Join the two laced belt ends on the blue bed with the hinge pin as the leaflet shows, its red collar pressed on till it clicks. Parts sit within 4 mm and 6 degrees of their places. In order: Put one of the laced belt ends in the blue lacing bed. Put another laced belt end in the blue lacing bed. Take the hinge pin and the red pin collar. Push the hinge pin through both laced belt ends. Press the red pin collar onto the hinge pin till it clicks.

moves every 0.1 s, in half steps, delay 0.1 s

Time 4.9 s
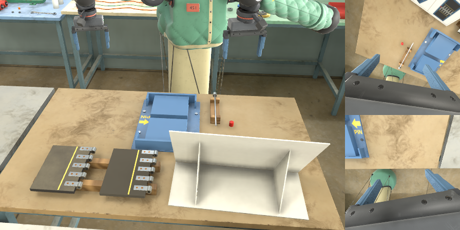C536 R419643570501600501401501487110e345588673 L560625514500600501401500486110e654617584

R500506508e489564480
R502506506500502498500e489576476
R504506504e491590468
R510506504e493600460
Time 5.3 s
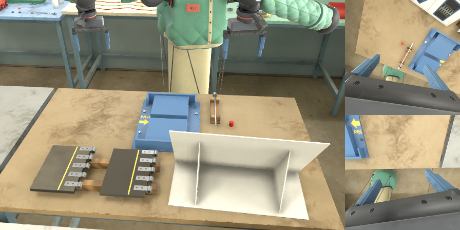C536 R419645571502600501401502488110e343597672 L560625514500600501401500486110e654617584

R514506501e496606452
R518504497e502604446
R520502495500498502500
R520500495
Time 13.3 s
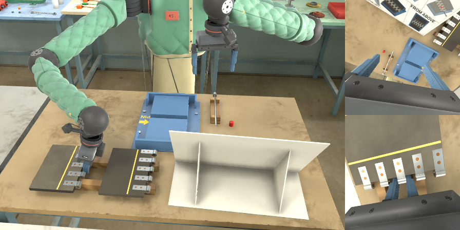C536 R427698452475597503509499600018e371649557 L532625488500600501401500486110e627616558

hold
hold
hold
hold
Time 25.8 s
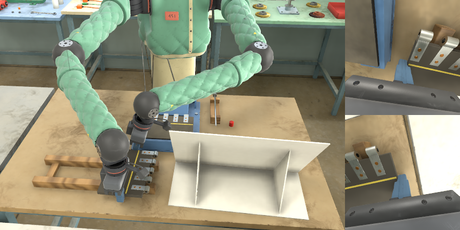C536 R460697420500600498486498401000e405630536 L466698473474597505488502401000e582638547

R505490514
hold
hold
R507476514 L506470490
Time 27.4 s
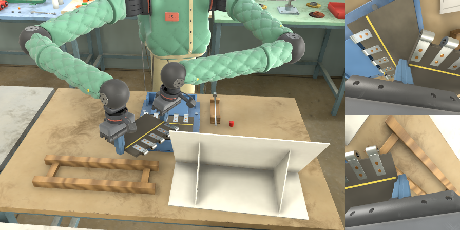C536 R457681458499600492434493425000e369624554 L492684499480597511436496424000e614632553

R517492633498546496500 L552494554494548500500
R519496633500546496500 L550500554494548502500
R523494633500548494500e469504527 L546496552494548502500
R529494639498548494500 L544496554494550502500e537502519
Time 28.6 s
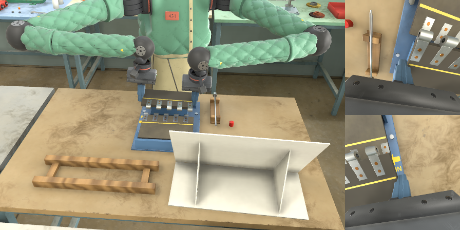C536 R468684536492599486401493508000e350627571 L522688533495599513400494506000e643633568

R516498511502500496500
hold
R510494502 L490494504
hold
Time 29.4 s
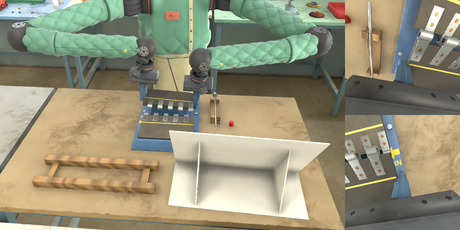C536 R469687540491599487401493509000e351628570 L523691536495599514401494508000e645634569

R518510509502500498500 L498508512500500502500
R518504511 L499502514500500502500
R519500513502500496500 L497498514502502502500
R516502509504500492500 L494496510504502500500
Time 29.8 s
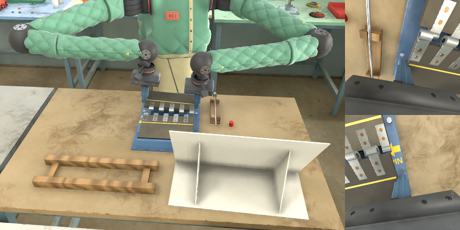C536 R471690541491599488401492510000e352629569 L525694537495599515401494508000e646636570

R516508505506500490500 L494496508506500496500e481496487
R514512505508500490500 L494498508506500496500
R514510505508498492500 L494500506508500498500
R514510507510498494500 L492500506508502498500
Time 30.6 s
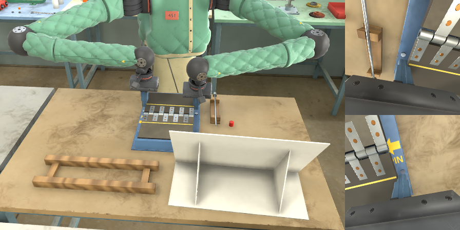C536 R471695542498600499401498511000e350632571 L525696537502596526400500508000e642636568

L492500504
hold
hold
R502498506 L504500504
R490492506502498496514 L516496501
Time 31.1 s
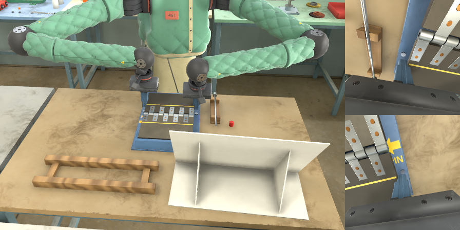C536 R471696542498600500401498510000e350632571 L525696538502596527400500508000e642636567

R486464507500500498506 L520474501498500502500
R488434502500500498508 L518446501496500500514
R500416504 L516426501494500500507
R520416509e517466479 L520420497490498500511e516456507
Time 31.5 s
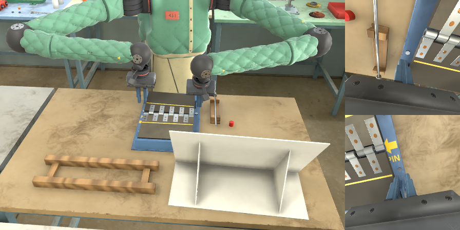C536 R468689542500600501400500510011e347630574 L528691537501597526400499508001e645634569

R563444522500500500506e552478446 L550430488478496501500
R603476532500500500512e589496417 L585444481468496501515
R623494537e607508408 L607460476462496501500
R626494539500500500506e615508412 L611466472458494502509
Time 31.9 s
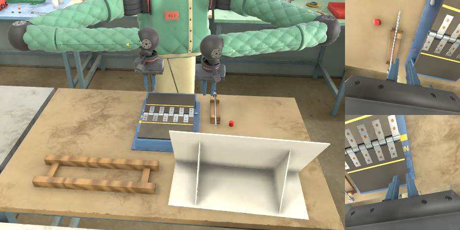C536 R481677546500600501400500510018e357625564 L539676535500599510400500506021e656624577

R624498541e619508417 L611466472456494500500
R617502538500500500506e621512425 L605470474458496500506
R619502538500498498500e630510433 L603476474460496500500e574504593
R624506539500498498504 L601494474464496501500e566516594
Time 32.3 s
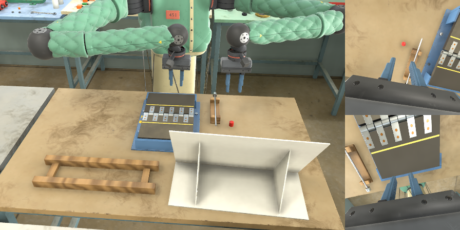C536 R507677554500600501400500510030e382625546 L562669527499598479400500503036e675620596

R619502536 L589506471470496501500
R605518532e615518462 L571530473480496499500
R591524527 L549526476486498499500
R571534525 L527524485492500500505
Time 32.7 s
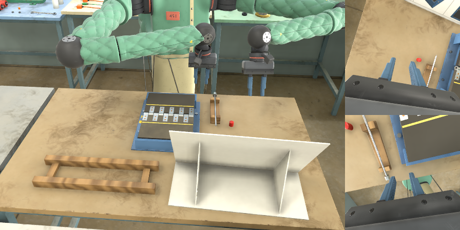C536 R533680561500600501400500509034e411628534 L582672521500591458400499500036e686624614

R551536520 L510512494
R533530515500500498505
R514516507 L498496502500500498497
hold
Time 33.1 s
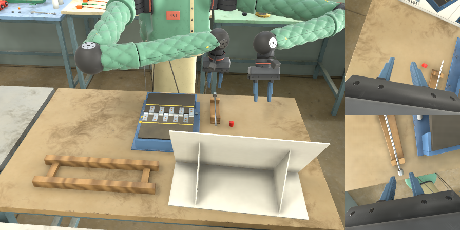C536 R546687565500600501400500509034e425633531 L586675519499589455400499500041e688625617

R498498502498500500497
L498498502
R498498502500500500500
hold
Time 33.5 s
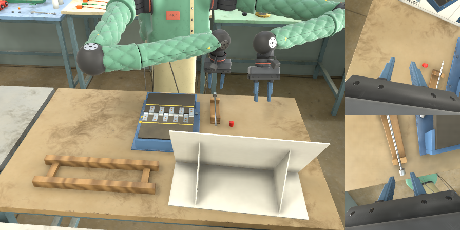C536 R547688565500600500400500509036e426633531 L587675519500589455400500500038e688625618

hold
hold
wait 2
R496496502 L494496502
hold
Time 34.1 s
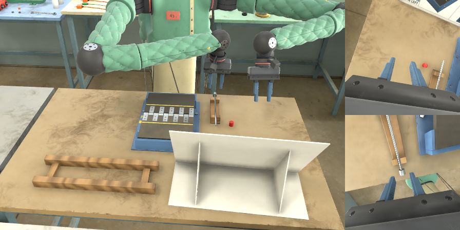C536 R547688565500600500400500509036e426633531 L587675519500589455400500500038e688625617

R496498502
hold
hold
R498510504500500500503
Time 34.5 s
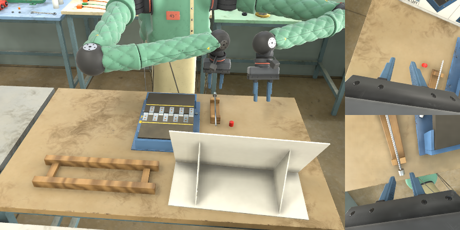C536 R546688565500600500400500509036e426633531 L586675519500589455400500500038e688625617

R500524506500500498497
R500534506
R500534506
R500528504
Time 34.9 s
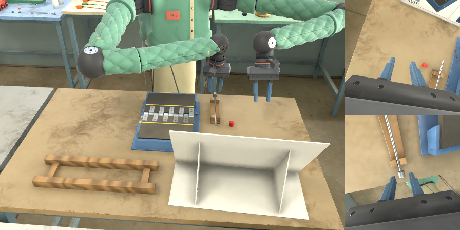C536 R547694566501600501400501509033e425637531 L586675519500589455400500500038e688625617

R498522502500500500497
R496516502
R496508502
R498502502
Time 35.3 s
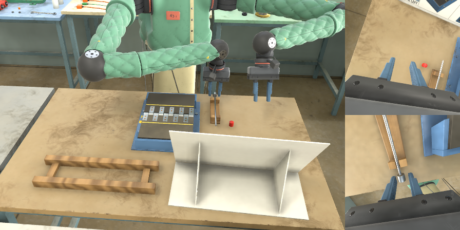C536 R547699566501600501400501509030e426640532 L586675519500589455400500500038e688625617

hold
R498498500498500500470
hold
R498496502
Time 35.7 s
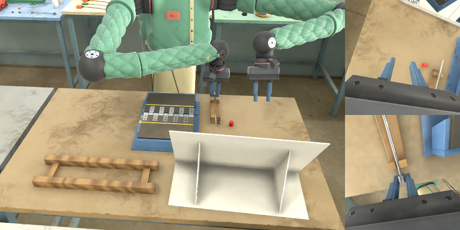C536 R547699566501600500400501509017e426640532 L586675519500589455400500500038e688625617

hold
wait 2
R498478502e502486498
R498458502 L496496502
R498440504 L488498502
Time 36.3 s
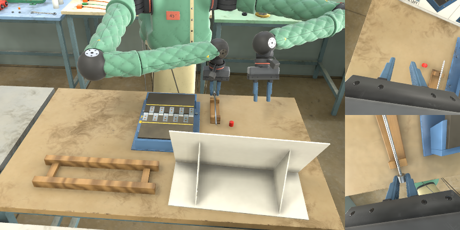C536 R547696566501600500400501509017e426639532 L586675519500589455400500500038e688625617

R492434504500498500500 L476502505
R466440497500490500500 L460506507
R434460492500482500500 L448508508
R408476491500474500500 L434512510e472510451
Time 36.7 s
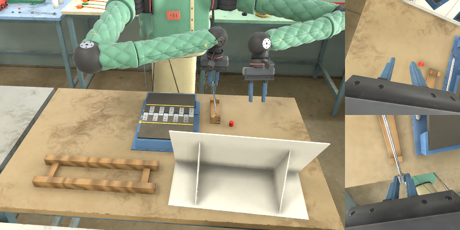C536 R542685566501600500400501504017e423632532 L580677520500589455400500500038e686626614

R396488490500470500500e391490530 L426516511e464512443
R391494488500468500500e383490538 L428524507e462520443
R393496486500468502500e384492544 L436532500e462522445
R393502484500468502500e386498550 L452540496
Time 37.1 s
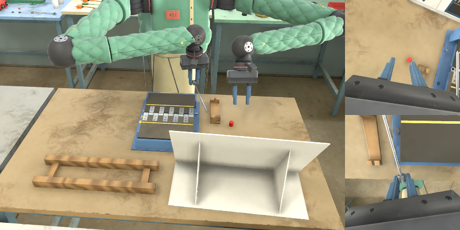C536 R520682564501600500402501481017e399628538 L565681521500589455400500500038e679628603

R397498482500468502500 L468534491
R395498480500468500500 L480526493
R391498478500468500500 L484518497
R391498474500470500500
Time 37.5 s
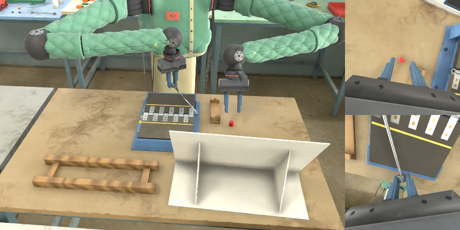C536 R496683559501600501410501457017e374628551 L559689519500590455400500500038e674633596

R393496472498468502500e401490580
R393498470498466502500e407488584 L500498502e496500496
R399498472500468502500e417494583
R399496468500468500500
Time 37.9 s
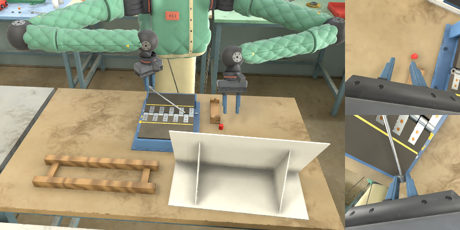C536 R473683553500600501423501436017e351626570 L558690519500589455400500500038e673634595

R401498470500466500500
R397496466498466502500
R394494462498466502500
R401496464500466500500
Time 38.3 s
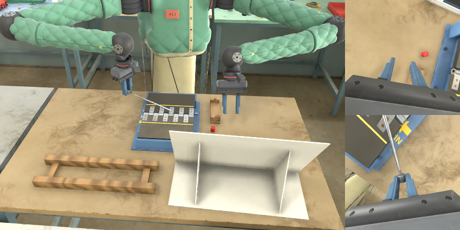C536 R450683546500600501441501419017e335625590 L558690519500589455400500500038e673633595

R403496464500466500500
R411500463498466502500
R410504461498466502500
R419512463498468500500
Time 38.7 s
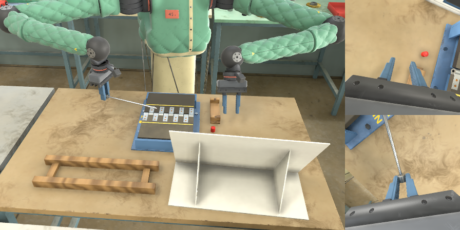C536 R428683537500600501464501407017e325624607 L558690519500589455400500500038e673633595

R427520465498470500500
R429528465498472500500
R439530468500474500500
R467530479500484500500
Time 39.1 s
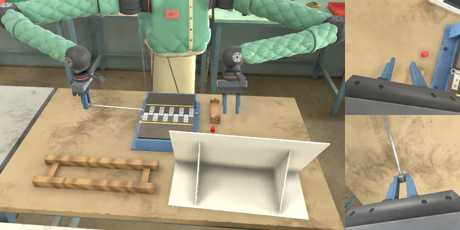C536 R412689529500600501486501401017e321624616 L558690519500589455400500500038e673633595

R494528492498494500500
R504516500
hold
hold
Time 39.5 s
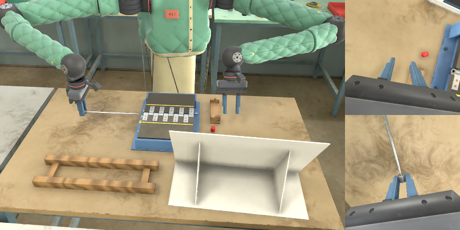C536 R409694527500600500491500400017e321625617 L558690519500590455400500500038e673633595

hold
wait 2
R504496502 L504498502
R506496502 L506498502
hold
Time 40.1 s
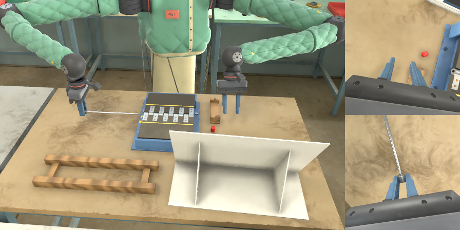C536 R409694527500600500491500400017e321625617 L558690519500589455400500500038e673633595

hold
hold
R506498506 L486500495
R512498508 L467502485
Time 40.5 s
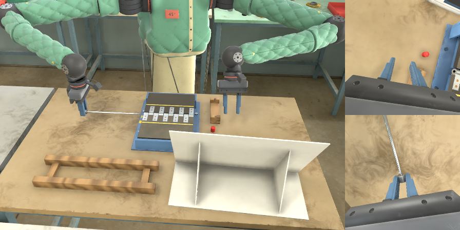C536 R410694527500600500491500400017e321625616 L558690519500589455400500500038e673633596

R512498506 L449502476
R510498502 L439502470500498502500
R510498502 L435506468e440510440
R512496502 L443510470498500500497e446508448
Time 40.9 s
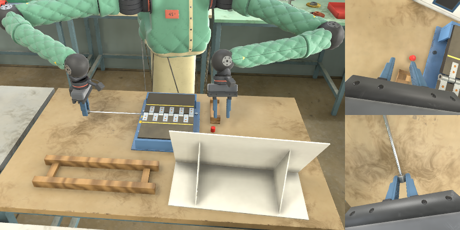C536 R412695527500600501491501400017e322626615 L546691513500590456400499499038e664635586

R512494502 L463522477e461518465
R512496502 L485536487500500502496e475528483
R514494501 L500536494500500502500e490524494
R512496504 L506532496
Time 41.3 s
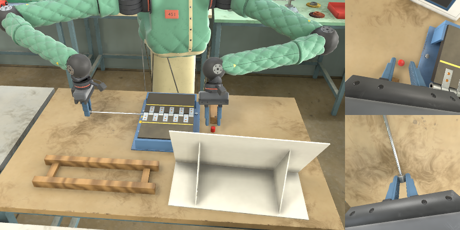C536 R414695527500600500491500400017e323626613 L539697508499590456400499499034e657638579

R512496502 L504518498
R512496502 L502508500498500500466
R512496502
R512496500
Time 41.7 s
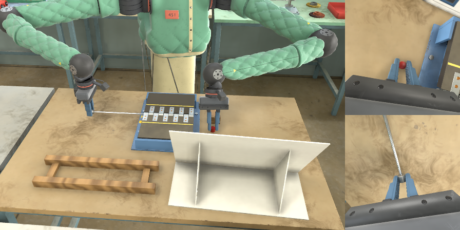C536 R417695527500600500491500400017e323627612 L540701507499589455400499499017e656641579

R510496500
hold
hold
hold
R514496501 L500480504504498500500
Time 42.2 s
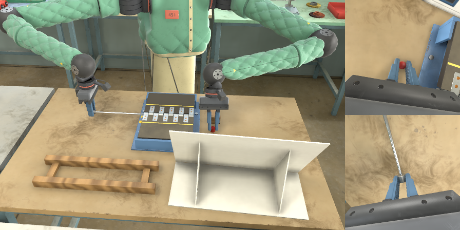C536 R418695527500600500491500400017e324627610 L540701507499589455400499499017e656641579

R526496501 L500460506506496502500
R530496501 L502448506510490506500
R534496501 L504446508518482511500e498480494
R536494501 L502460510525478519500
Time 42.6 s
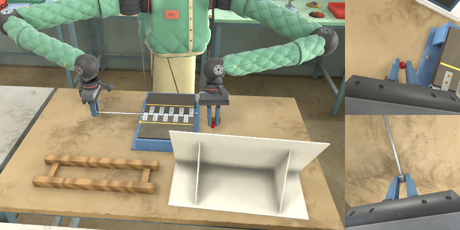C536 R422695527500600501491500400017e325628607 L540695508500591459400497495017e656638579

R544494500 L502476512527474523500
R550496500 L503488514529472525500
R552496498 L503488514529472527500
R554498498 L503490514531472529500
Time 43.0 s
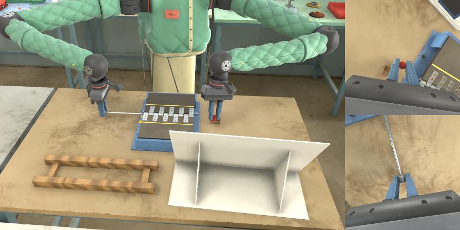C536 R431695526500600500491500400017e329629600 L540689510491597477404485475017e657638580

R556498500e534506447 L501492514531472529500
R554496500 L500492512531470529500e506526512
R554494500 L498494512531470527500
R554496500 L498494512527474525500
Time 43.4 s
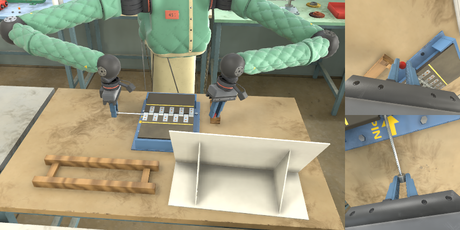C536 R442695525500600500491500400017e335630590 L540688513473596496417475450017e660644584

R554498500 L498496512523478521500
R554498500 L498496510521478521500
R556496498 L498494510523476523500
R552496498 L500496510527474525500
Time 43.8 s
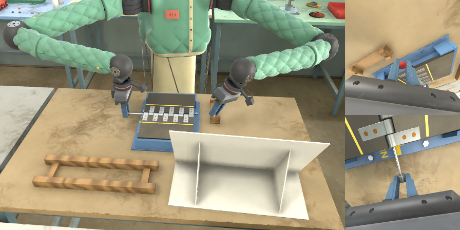C536 R454695524500600500490500400017e342632581 L539687515457590507433474431017e663649587

R546496500 L500494510529472527500
R534498501 L496494510529472529500
R526498501 L494494510529472529500
R524496501 L496498508529472529500e507536526
